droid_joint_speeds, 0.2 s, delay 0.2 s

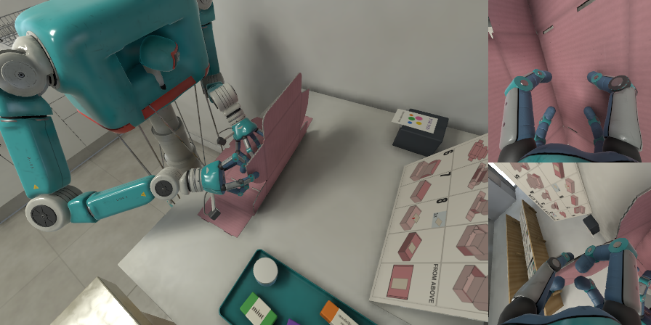R joints 15 32 -38 110 1 -13 -67, 496 -87 151, 76 65 -4, -64 75 -18, 6, tips 0 0 124, 19 0 91, 0 19 91, -19 0 91. L joints 2 -4 -37 114 -19 -80 67, 404 57 34, 64 -13 -76, -66 -59 -46, 72, tips 0 43 123, 43 0 123, 0 -43 123, -43 0 123. Torso joints 502. Base. Camera 720 -349 605, -45 47 -76, 80 59 -11

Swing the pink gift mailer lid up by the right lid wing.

[-0.36, -0.21, 0.13, 0.09, -0.53, 0.21, -0.35, 0.96, 0.000, 0.000, 0.000, 0.000, 0.000, 0.000, 0.000, 0.000, 0.000, 0.000, 0.000, 0.000, 0.00, 0.00, 0.00, 0.00, 0.00, 0.00, 0.00, 0.39, 0.000, 0.000, 0.000, 0.000, 0.000, 0.000, 0.000, 0.000, 0.000, 0.000, 0.000, 0.000, 0.000, 0.000, 0.000, 0.00]
